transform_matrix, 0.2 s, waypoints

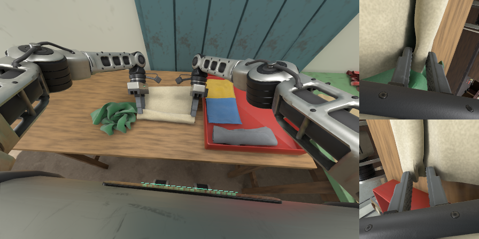R 419 -27 832, -71 7 -70, 70 6 -71, 22. L 414 205 831, -70 -11 -70, -71 2 71, 22. Base. Head 5 58. Camera 109 6 1269, 53 5 -85, 9 -100 0
right matrix: 0.007 0.701 -0.713 0.419 0.996 0.060 0.069 -0.027 0.091 -0.711 -0.698 0.832; gripper: 0.022
left matrix: 0.059 -0.708 -0.704 0.414 -0.994 0.022 -0.106 0.205 0.091 0.706 -0.702 0.831; gripper: 0.022
base: 0.000 0.000 0.000
head: 0.088 1.011

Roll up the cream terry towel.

right matrix: 0.007 0.762 -0.648 0.432 0.995 0.059 0.080 -0.026 0.100 -0.645 -0.757 0.843
left matrix: 0.056 -0.765 -0.641 0.427 -0.994 0.017 -0.108 0.206 0.093 0.644 -0.760 0.841
base: 0.000 0.000 0.001
